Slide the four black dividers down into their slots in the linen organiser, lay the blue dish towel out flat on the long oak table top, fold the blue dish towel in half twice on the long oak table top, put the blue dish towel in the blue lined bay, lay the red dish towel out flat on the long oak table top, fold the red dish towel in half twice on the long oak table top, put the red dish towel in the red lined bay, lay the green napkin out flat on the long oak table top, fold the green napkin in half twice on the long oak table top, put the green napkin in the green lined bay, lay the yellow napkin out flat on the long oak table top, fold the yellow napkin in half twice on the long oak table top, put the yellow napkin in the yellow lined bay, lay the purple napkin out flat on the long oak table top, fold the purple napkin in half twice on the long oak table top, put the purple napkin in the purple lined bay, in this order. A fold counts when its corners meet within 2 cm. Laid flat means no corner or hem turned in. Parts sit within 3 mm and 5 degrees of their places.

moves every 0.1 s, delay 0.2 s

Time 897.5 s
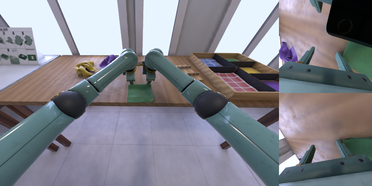C542 R516589386495584554503554416070e559557297 L489588385499584555505555416070e447557297 E500542

R499499493 L500500494
R500499493500501500500 L500499494
R500500493 L501499494500501500500
R500500493500501500500 L501500493
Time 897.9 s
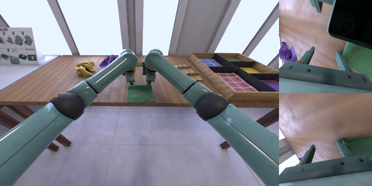C542 R516589384495583555502555417070e561559297 L489589383500584555504555417070e445558297 E500542

R500500493500501500500 L500500494500501500500
R500499493 L500499494
R500499493500501500500 L500499494
R500499493 L500499494500501500500
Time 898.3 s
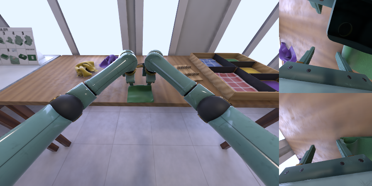C542 R516589381496583555501555416070e563561296 L489589380500584555503555416070e443560297 E500542

R500500495 L500499495
R499500497
R499499498
L500499499
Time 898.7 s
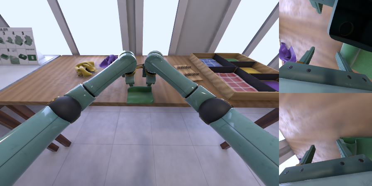C542 R516589378497583555500555417070e564563296 L489588378501583555502555417070e441561296 E500542

hold
R500499499
hold
R500499501 L500499501
R500499502500501501500 L500499503500500499500
R500498505 L501499505500501499500
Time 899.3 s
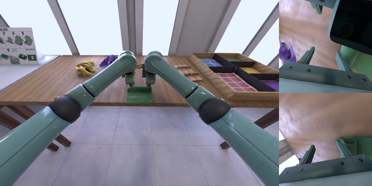C542 R516589378496584555500555416070e564563296 L489588378501584555502555416070e441561296 E500542

R501498507500501501500 L502498507500501499500
R501497507500501501500 L502497508500501499500
R501497507500501501500 L501497508
R500497506 L500498506500500499500
